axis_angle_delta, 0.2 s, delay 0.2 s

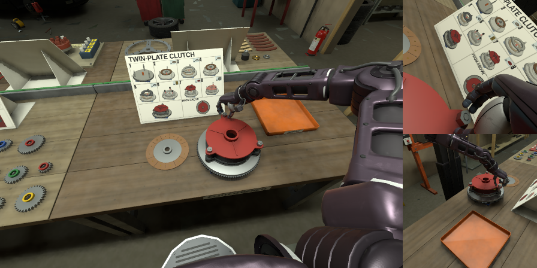R 564 -223 976, 0 0 -100, 86 51 0, 29, tips 13 18 104, 20 60 106, 6 61 106, -9 34 55, -18 33 50. Base. Head -13 52. Camera 124 -20 1450, 60 -14 -79, -23 -97 0

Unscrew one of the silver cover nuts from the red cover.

position: -0.1 0.0 0.0; rotation: 0.00 0.01 -1.00 36.9; gripper: 2.9; thumb: 0.0 0.0 0.0; index: 0.0 0.0 0.0; middle: 0.0 0.0 0.0; little: 0.0 0.0 0.0
base: 0.0 0.0 0.0
